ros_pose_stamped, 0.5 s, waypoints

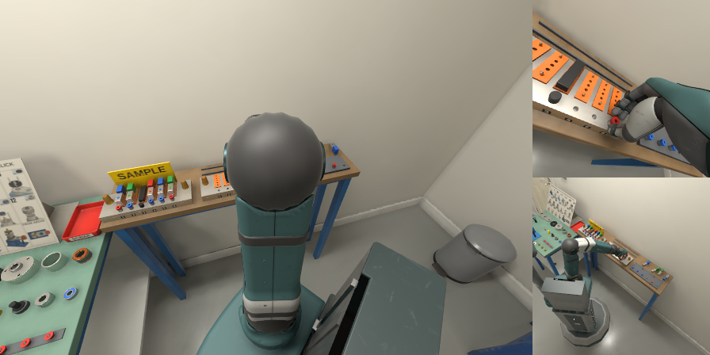R 346 -336 57, 0 0 -100, 62 -78 0, 17, tips 15 29 125, 24 60 126, 7 62 125. Base. Head -53 44. Camera -10 107 600, 43 -57 -69, -80 -60 0
pose: {position: {x: 0.3457, y: -0.3361, z: 0.0567}, orientation: {x: -0.944, y: -0.329, z: 0.000, w: 0.000}}
gripper: {position: 0.0168}
thumb: {thumb_x: 0.0145, thumb_y: 0.0292, thumb_z: 0.1248}
index: {index_x: 0.0242, index_y: 0.0604, index_z: 0.1257}
middle: {middle_x: 0.0067, middle_y: 0.0617, middle_z: 0.1254}
base: {forward: 0.0000, left: 0.0000, turn_left: 0.000}
head: {pan: -0.924, tilt: 0.768}

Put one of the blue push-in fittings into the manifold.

pose: {position: {x: 0.3452, y: -0.3354, z: 0.0733}, orientation: {x: -0.944, y: -0.329, z: 0.000, w: 0.001}}
gripper: {position: 0.0255}
thumb: {thumb_x: 0.0154, thumb_y: 0.0266, thumb_z: 0.1249}
index: {index_x: 0.0242, index_y: 0.0680, index_z: 0.1258}
middle: {middle_x: 0.0066, middle_y: 0.0673, middle_z: 0.1255}
